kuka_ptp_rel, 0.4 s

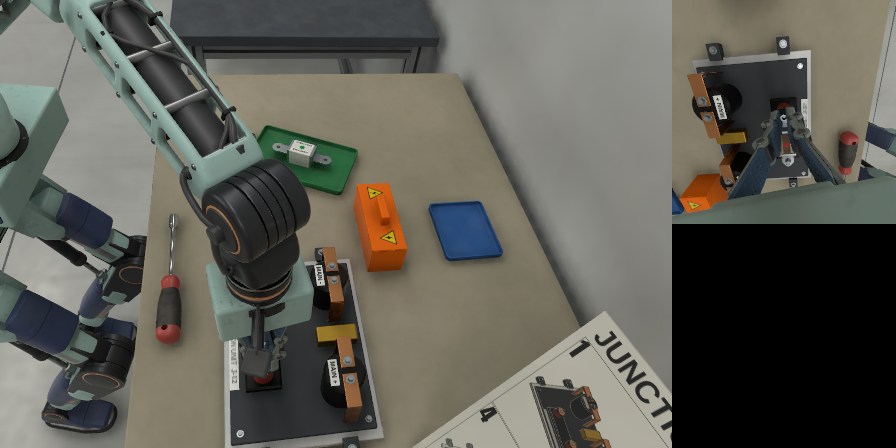R joints 21 44 -24 72 18 68 25, 519 -348 73, 0 0 -100, -95 -32 0, 9. Torso joints 296. Camera 555 -620 674, 7 63 -77, 100 0 9

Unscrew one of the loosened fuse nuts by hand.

PTP_REL {A1 5.82, A2 -1.55, A3 10.06, A4 0.42, A5 -7.13, A6 -1.40, A7 -41.46}
GRIP(0.5)
